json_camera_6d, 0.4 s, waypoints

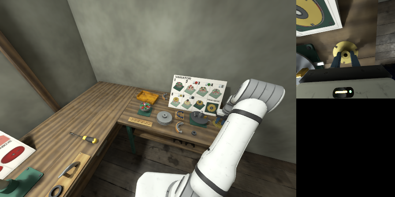R 564 192 783, 0 77 63, 93 24 -29, 29. Base. Camera 662, 0 -77 -63
{"arm": {"position": [0.564, 0.192, 0.783], "rotation": [0.377, -0.586, 0.717, 0.926, 0.238, -0.293], "gripper": 0.029}, "base": [0.000, 0.000, 0.000]}

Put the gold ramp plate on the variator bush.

{"arm": {"position": [0.565, 0.170, 0.764], "rotation": [0.377, -0.587, 0.717, 0.926, 0.238, -0.292], "gripper": 0.000}, "base": [0.000, 0.000, 0.000]}
